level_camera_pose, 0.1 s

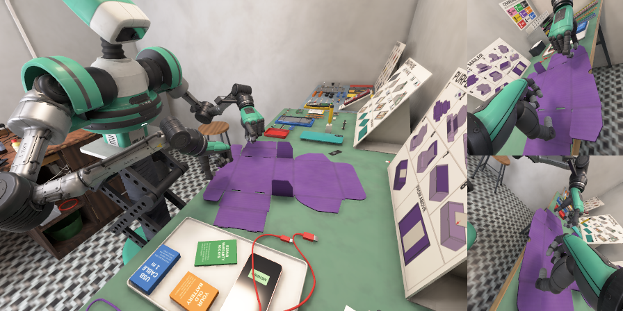R -74 355 534, 18 98 2, 48 -10 87, 17, tips 17 24 106, 17 69 107, 6 43 74, -10 40 66, -21 39 60. L 36 345 701, 6 97 -25, -21 26 94, 29, tips 16 -17 107, 16 -78 107, 6 -43 74, -10 -40 66, -22 -39 60. Base. Camera 395, -4 49 87, 100 8 0
R481589383518598502548490587017t500500500i500500500m500500500r500500500l500500500 L509586425506597475479526594029t500500500i500500500m500500500r500500500l500500500 B500500500

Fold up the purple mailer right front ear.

R480589383517599496536497593017t500499500i499501501 L512586423507597476486525596022t501495500i501505500m500500501l501501501
